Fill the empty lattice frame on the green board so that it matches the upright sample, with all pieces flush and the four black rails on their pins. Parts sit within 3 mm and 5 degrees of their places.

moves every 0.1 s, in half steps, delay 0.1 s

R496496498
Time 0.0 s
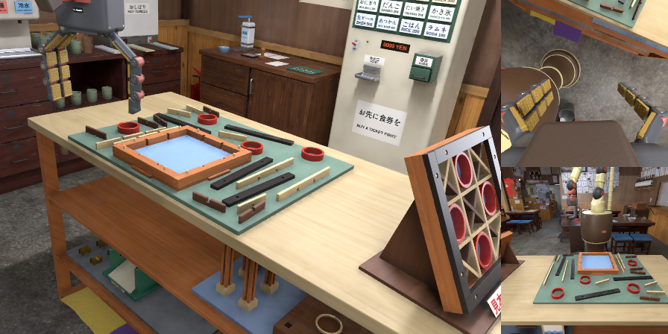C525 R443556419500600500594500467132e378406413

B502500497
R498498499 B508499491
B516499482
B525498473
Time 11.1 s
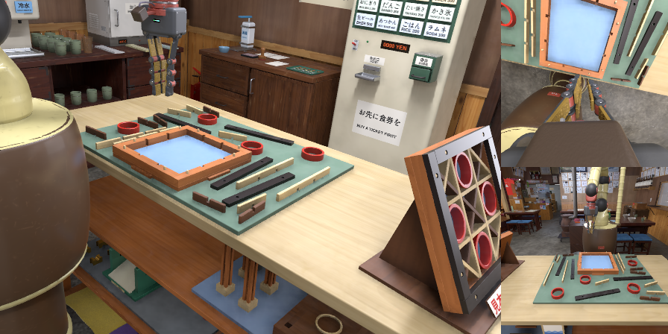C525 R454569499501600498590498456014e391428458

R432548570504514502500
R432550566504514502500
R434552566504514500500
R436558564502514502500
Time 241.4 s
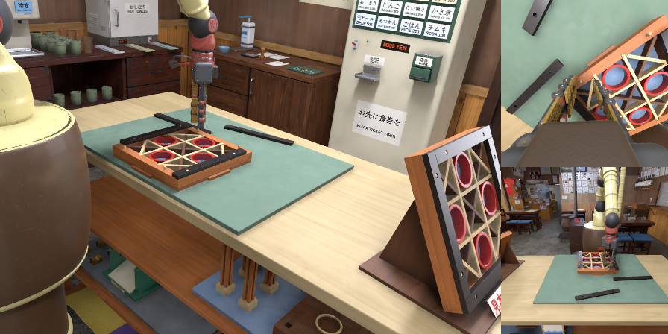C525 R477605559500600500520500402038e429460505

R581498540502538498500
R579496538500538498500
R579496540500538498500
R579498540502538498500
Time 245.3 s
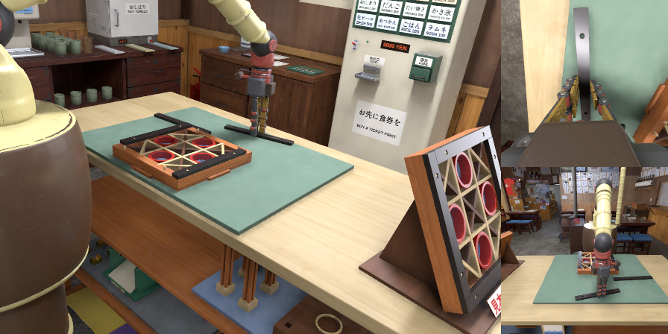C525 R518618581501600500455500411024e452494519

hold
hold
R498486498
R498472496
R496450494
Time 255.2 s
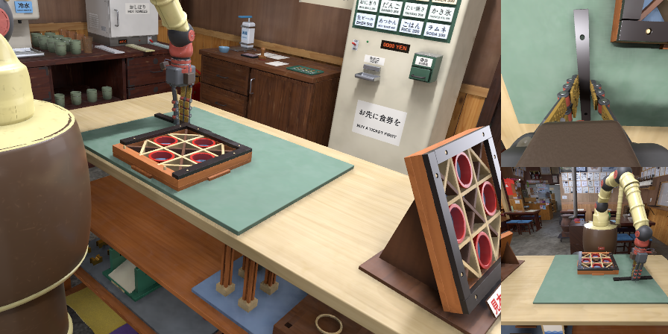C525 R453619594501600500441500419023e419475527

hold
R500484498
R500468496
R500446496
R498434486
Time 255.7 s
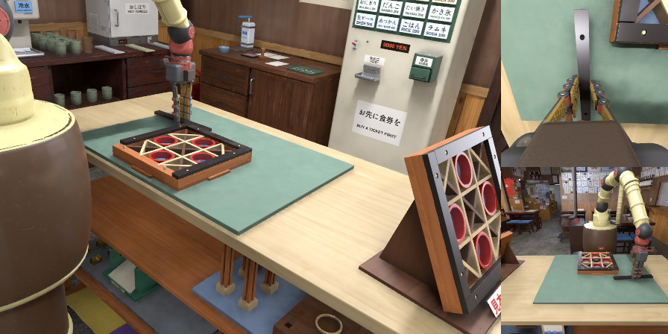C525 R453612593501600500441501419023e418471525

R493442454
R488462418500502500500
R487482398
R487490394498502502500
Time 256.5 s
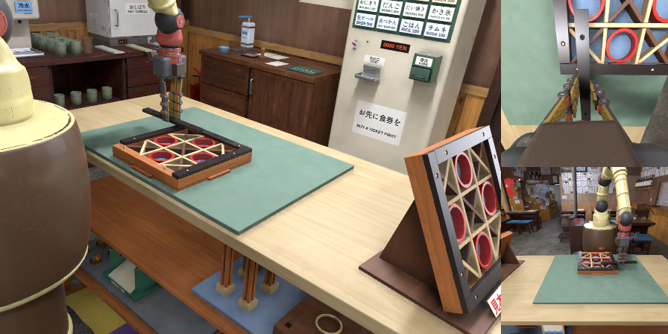C525 R449605558501600501438501421023e414453503

R485496392498502500500
R487496394498502500500
R487496394498502500500
R485498394498504500500
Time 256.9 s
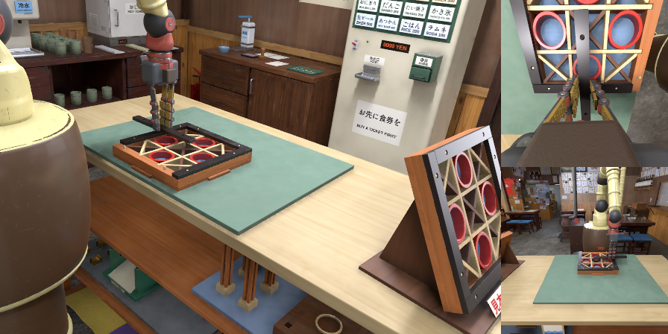C525 R446605536501600501437501422023e412447492

R485498394
R485498394498502500500
R487496402498502500500
R488496412
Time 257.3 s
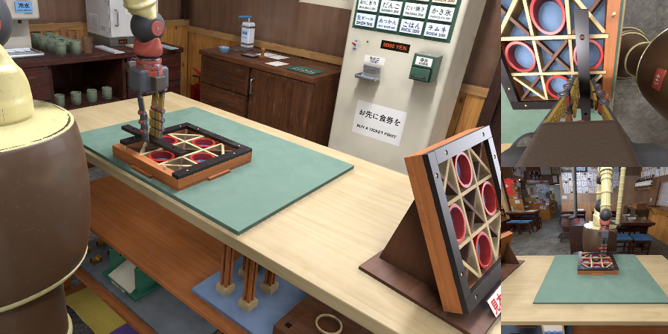C525 R443605512501600501436501423023e410443480

R492498428498502500500
R494502442
R497506466
R498510484
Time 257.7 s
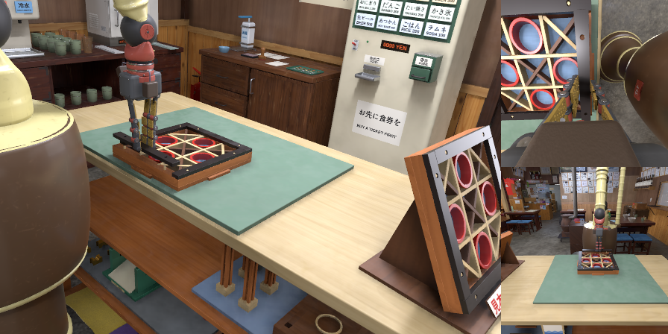C525 R442606502501600500435501424023e409441475

R500506496498500500500
hold
hold
hold
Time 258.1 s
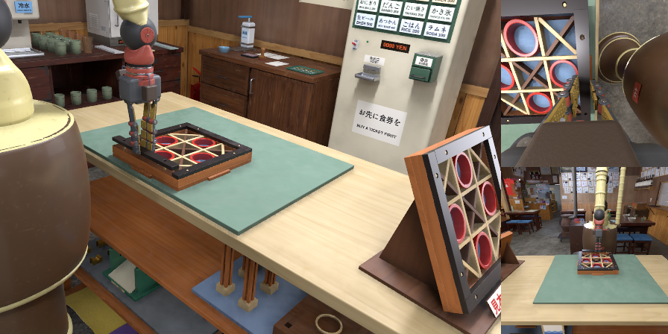C525 R442607502501600499435500424023e410442476

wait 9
R498498498
hold
hold
R500498500
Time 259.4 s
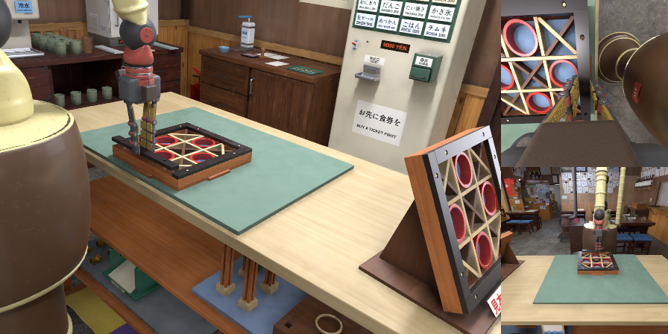C525 R442607502501600499435500424023e410442476

hold
hold
hold
hold
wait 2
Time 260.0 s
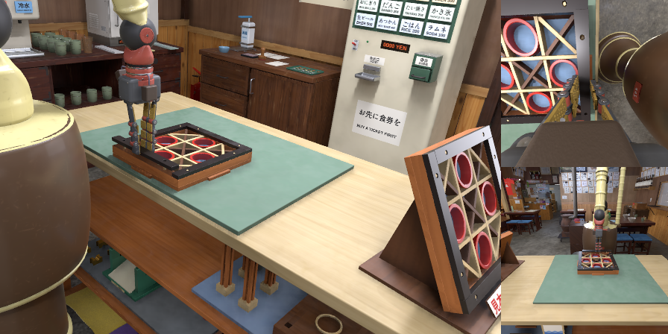C525 R442607502501600499435500424023e410442476

R500500498
R500504498
R498506496
R498504496
R500502498
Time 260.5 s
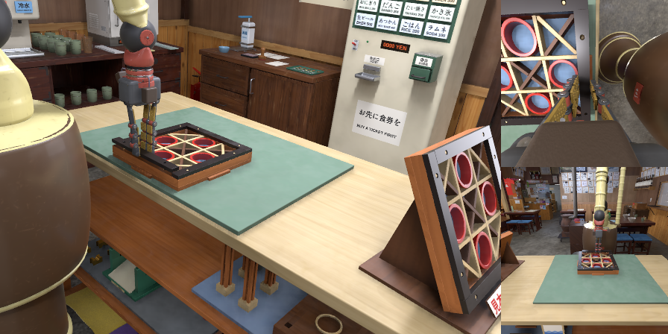C525 R442609502501600499435500424023e411443477

R500504498
R500506498
R498508498
R500504498
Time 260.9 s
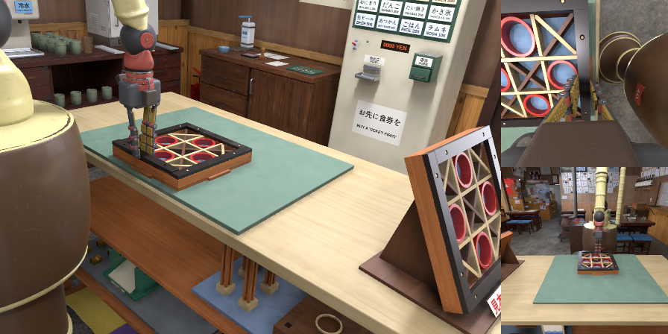C525 R442611502501600499435500424023e412444478

R500502498
hold
hold
R498500498500500500514
R498500498500500500510
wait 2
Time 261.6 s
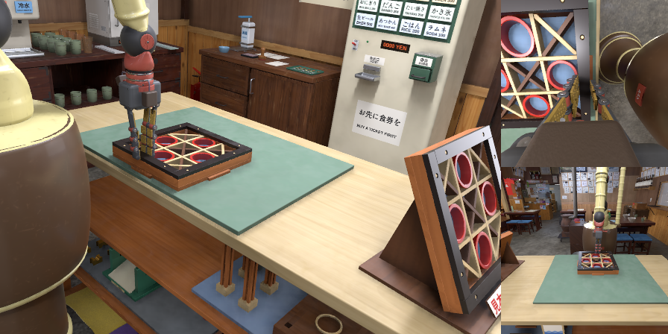C525 R442611502501600499435500424023e412444478

hold
hold
hold
hold
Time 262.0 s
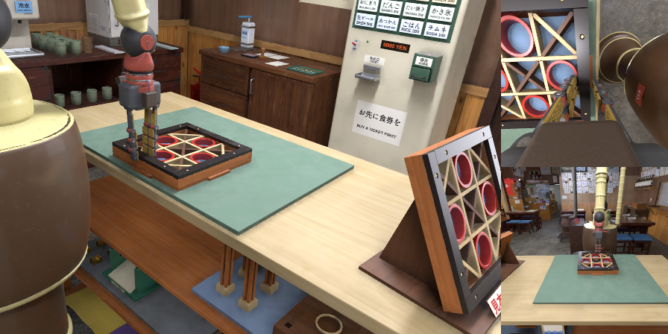C525 R442611502501600499435500424033e413445478

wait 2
R500486498
R500472498500500500540
R500452498502500500540e463476467
R498434498500500500540
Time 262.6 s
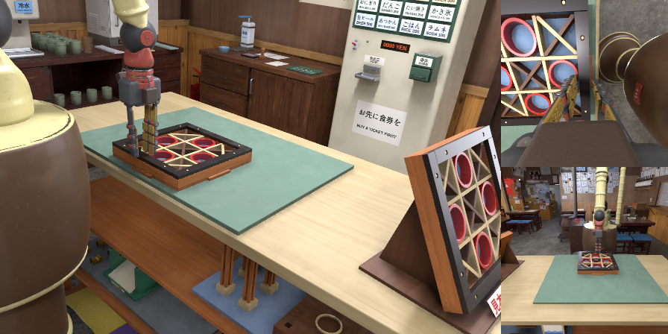C525 R442606502501600500435500424033e409442474

R500414498500500500540
R500400500500500500540
R502402500500500500540
R500412498498500502540
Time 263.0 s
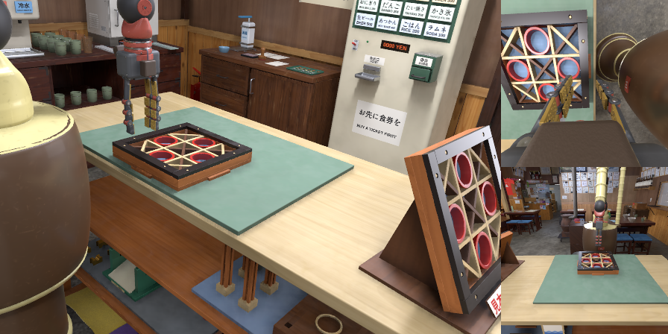C525 R442587502502600500435501424060e395433463

R502428498498500502535
R500442498
R500458498
R500470498
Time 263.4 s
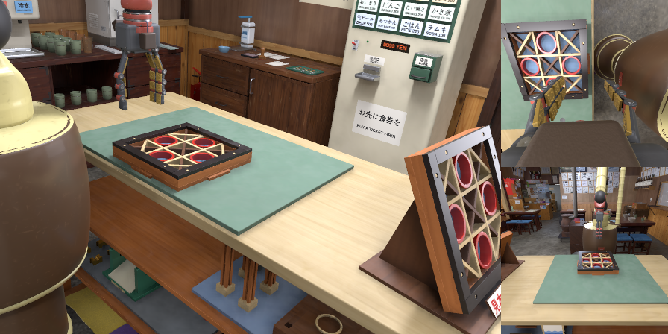C525 R442575502502600500435501424095e387429456

R500484498
hold
hold
hold
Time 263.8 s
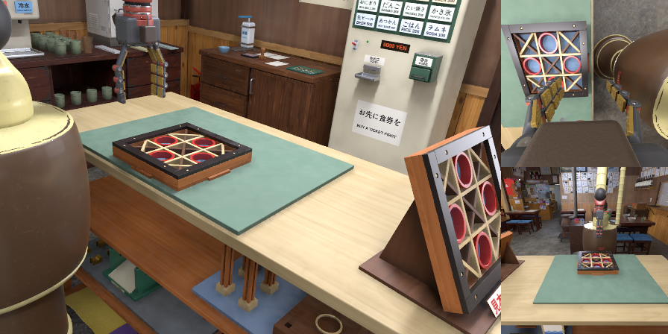C525 R442573502501600499435500424095e387429456

hold
hold
hold
hold
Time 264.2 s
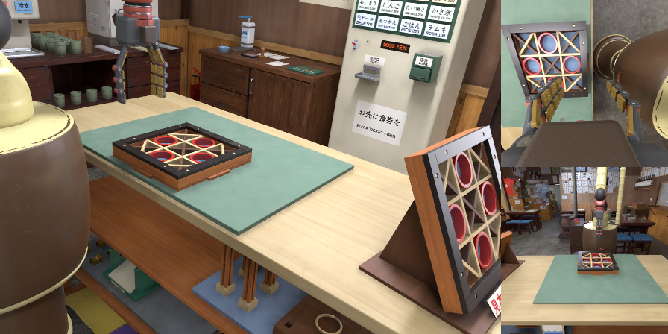C525 R442573502501600499435500424095e387429456

hold
hold
hold
hold
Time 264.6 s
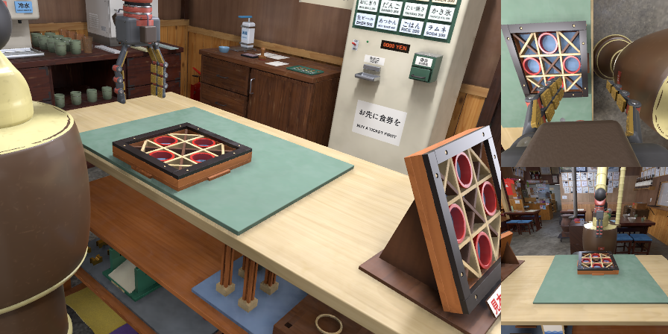C525 R442573502501600499435500424095e387429456

done
